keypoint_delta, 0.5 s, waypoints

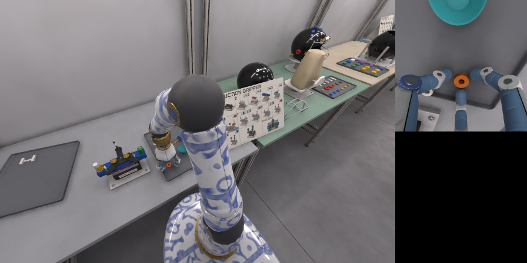R -142 638 377, 0 100 -1, 34 0 -94, 33, tips 0 -25 147, 21 12 146, -21 12 147. Base. Head -30 47. Camera 657, 0 73 68, 100 0 0

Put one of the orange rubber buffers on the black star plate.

R500500500509500475490500526t500510500i493497500m510495500
